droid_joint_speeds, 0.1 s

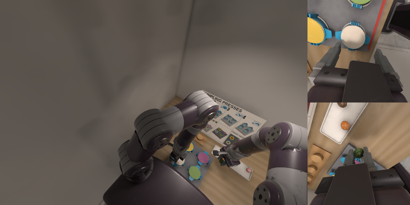R joints -9 47 18 102 -1 13 53, 428 -132 101, 1 0 -100, -68 -73 0, 27. L joints -24 28 47 115 -4 -10 -64, 267 95 87, 0 -1 -100, -100 4 0, 94. Torso joints 811. Base. Camera 2 50 884, 50 42 -76, 65 -76 0

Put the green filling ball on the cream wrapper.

[-0.71, -0.11, 0.13, 0.25, 0.53, -0.31, 0.55, 0.74, 0.99, -0.06, 0.18, 0.16, 0.03, -0.27, -1.02, 0.00, 0.016, 0.000, 0.000, 0.00]
